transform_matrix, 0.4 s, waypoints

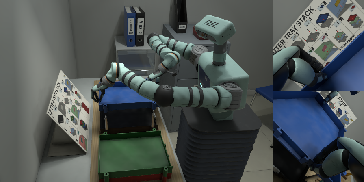R 376 -87 186, 2 -2 -100, 100 7 2, 0, tips 13 32 104, 16 42 105, 5 42 105. L 680 49 200, 2 -3 -100, -100 -7 -1, 0, tips 13 -32 104, 18 -42 106, 3 -43 105. Base. Camera 564 1072 888, -7 -85 -53, -100 6 3
right matrix: -0.071 0.997 0.018 0.376 0.997 0.071 -0.022 -0.087 -0.023 0.016 -1.000 0.186; gripper: 0.000; thumb: 0.013 0.032 0.104; index: 0.016 0.042 0.105; middle: 0.005 0.042 0.105
left matrix: 0.069 -0.998 0.017 0.680 -0.997 -0.069 -0.030 0.049 0.031 -0.015 -0.999 0.200; gripper: 0.000; thumb: 0.013 -0.032 0.104; index: 0.018 -0.042 0.106; middle: 0.003 -0.043 0.105
base: 0.000 0.000 0.000

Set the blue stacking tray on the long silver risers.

right matrix: -0.070 0.997 0.017 0.376 0.997 0.071 -0.024 -0.088 -0.026 0.015 -1.000 0.184; thumb: 0.015 0.051 0.095; index: 0.016 0.030 0.099; middle: 0.004 0.035 0.101
left matrix: 0.068 -0.998 0.017 0.680 -0.997 -0.068 -0.031 0.049 0.032 -0.015 -0.999 0.198; thumb: 0.016 -0.052 0.095; index: 0.016 -0.027 0.099; middle: 0.003 -0.039 0.103
